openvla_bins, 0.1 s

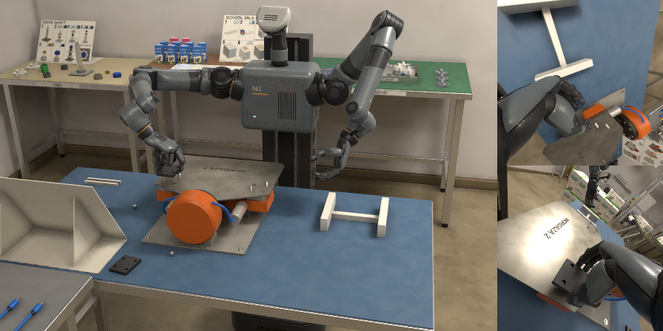R -268 8 2012, 4 90 43, 96 8 -26, 54, tips 17 9 123, 27 80 125, 6 79 124, -13 42 57. L 221 3 1951, -96 25 -14, -22 -96 -20, 34, tips 17 -22 124, 26 -72 125, 6 -72 124, -15 -72 121. Base. Camera 990, -3 -91 -41

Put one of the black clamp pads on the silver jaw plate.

128 129 128 127 127 127 104 128 128 128 128 128 128 128 128 128 128 128 128 128 128 128 128 128 128 91 128 128 128 128 128 128 128 128 128 128 128 128 128 128 128
